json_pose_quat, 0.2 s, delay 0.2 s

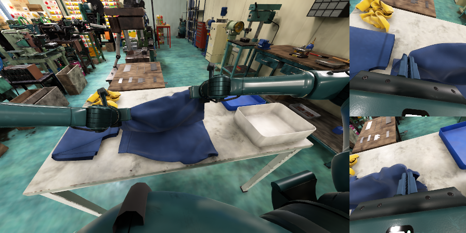R 553 -245 218, 81 -7 -58, -8 -100 0, 3. L 565 101 158, 78 -10 -61, -14 -99 -1, 4. Base. Head -15 42. Camera 111 -22 509, 72 -19 -67, -26 -97 0
{"right": {"position": [0.553, -0.245, 0.218], "rotation": [0.018, 0.887, -0.036, 0.459], "gripper": 0.003}, "left": {"position": [0.565, 0.101, 0.158], "rotation": [0.025, 0.896, -0.066, 0.438], "gripper": 0.004}, "base": [0.000, 0.000, 0.000], "head": [-0.262, 0.734]}

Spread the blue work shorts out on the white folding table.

{"right": {"position": [0.513, -0.240, 0.193], "rotation": [-0.021, 0.885, 0.042, 0.463]}, "left": {"position": [0.548, 0.103, 0.139], "rotation": [0.066, 0.881, -0.133, 0.449], "gripper": 0.000}}
